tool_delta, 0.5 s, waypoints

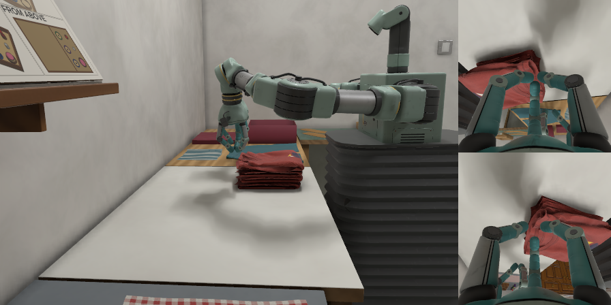R 23 231 1379, 4 98 -18, 96 -9 -27, 24, tips 0 -21 146, 17 10 146, -17 10 146. L 16 230 1220, 6 98 17, -97 9 -20, 7, tips 0 14 143, 10 -5 142, -8 -4 142. Base. Camera 368, 0 20 98, 100 2 0

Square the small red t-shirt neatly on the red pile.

R498534526504493535503t500499500i502501501m498501501 L499468524497495464520t500507503i509494505m490494505 B500500500
